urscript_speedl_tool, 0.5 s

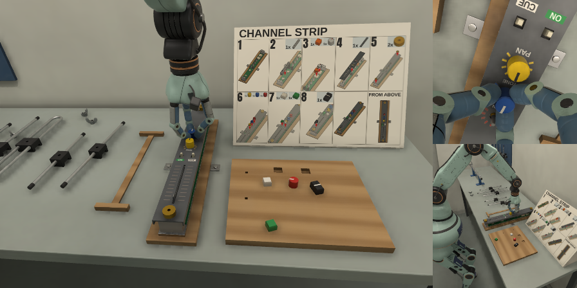R -74 344 562, 0 100 0, -97 0 26, 11, tips 0 -13 145, 10 8 146, -13 8 146. Base. Camera 404, -3 56 83, 100 5 0

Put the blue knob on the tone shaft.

speedl(in_tool([-0.001, 0.001, 0.011, 0.00, 0.00, 0.00]), a=5)
rq_move(254)
set_thumb([0.000, -0.001, 0.001])
set_index([0.002, 0.000, 0.002])
set_middle([0.000, 0.001, 0.000])
set_base([0.000, 0.000, 0.000])
